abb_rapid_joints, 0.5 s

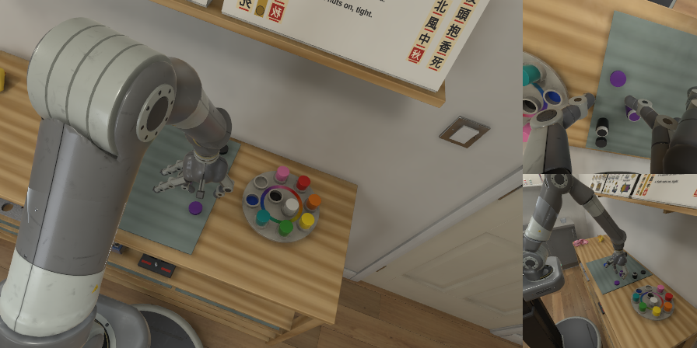R joints 11 28 5 119 -15 38 -113, 525 -52 108, 1 -1 -100, -19 98 -1, 52, tips 0 -39 175, 30 124 157, 0 36 178, -30 121 160. Torso joints 804. Base. Camera 85 -201 926, 57 1 -82, 29 -94 19
MoveAbsJ [10.5,28.4,4.9,118.6,-14.6,38.1,-113.1], vmax, fine, tool0;
g_MoveTo 51.6;
Set_thumb [0.0,-38.6,175.4];
Set_index [30.3,124.4,156.9];
Set_middle [0.0,36.2,177.9];
Set_ring [-30.3,121.4,160.0];
Set_torso [804.3];
Set_base [0.0,0.0,0.0];

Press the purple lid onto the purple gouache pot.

MoveAbsJ [8.1,33.0,4.3,121.7,-13.1,29.2,-106.5], vmax, fine, tool0;
g_MoveTo 52.1;
Set_thumb [0.0,-38.2,175.4];
Set_index [30.3,124.5,156.8];
Set_middle [0.0,36.1,177.8];
Set_ring [-30.3,125.6,155.8];
